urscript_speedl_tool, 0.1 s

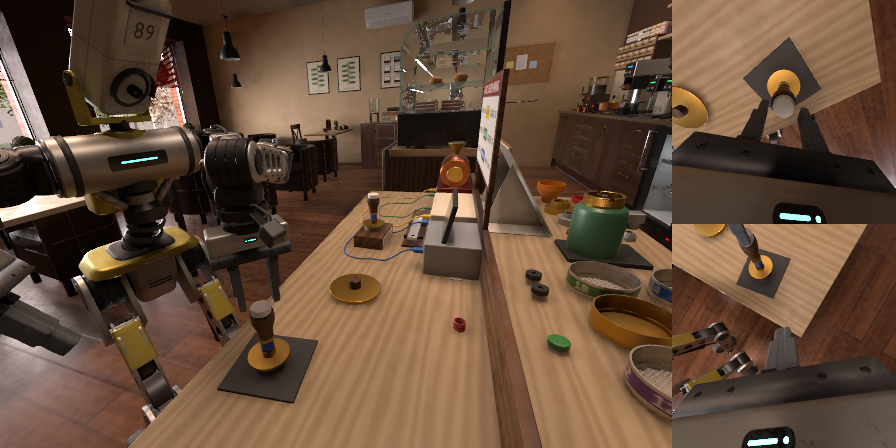R -328 230 276, 54 82 21, 36 0 -93, 0. L -137 267 399, 0 100 0, -90 0 -44, 41. Base. Camera 406, -2 36 93, 100 6 0

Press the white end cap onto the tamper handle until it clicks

speedl(in_tool([0.000, 0.000, 0.000, 0.00, 0.00, 0.00]), a=5) # right
rq_move(255) # right
speedl(in_tool([0.000, 0.000, 0.030, 0.00, 0.00, 0.00]), a=5) # left
rq_move(159) # left
set_base([0.000, 0.000, 0.00])
